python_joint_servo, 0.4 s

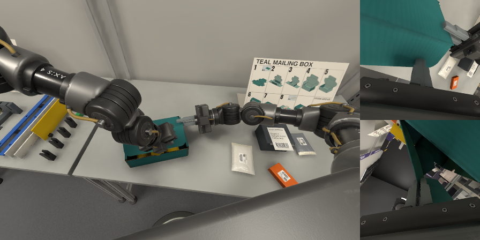R joints 51 52 -82 106 -8 25 4, 481 -107 157, 14 98 -13, -65 -1 -76, 5. L joints 101 4 -108 127 -55 -27 30, 395 -49 173, 25 -42 -87, -2 -90 43, 0. Torso joints 810. Head -14 52. Camera 122 -18 649, 60 -15 -79, -24 -97 0
right.servo_j([0.894, 0.914, -1.430, 1.851, -0.137, 0.442, 0.068])
right.gripper.move(0.005)
left.servo_j([1.771, 0.064, -1.886, 2.221, -0.954, -0.465, 0.522])
left.gripper.move(0.000)
torso.move(0.810)
head.move(-0.246, 0.909)

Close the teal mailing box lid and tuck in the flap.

right.servo_j([0.889, 0.911, -1.430, 1.843, -0.135, 0.446, 0.073])
right.gripper.move(0.000)
left.servo_j([1.695, 0.092, -1.917, 2.127, -0.907, -0.472, 0.380])
torso.move(0.812)
head.move(-0.247, 0.909)
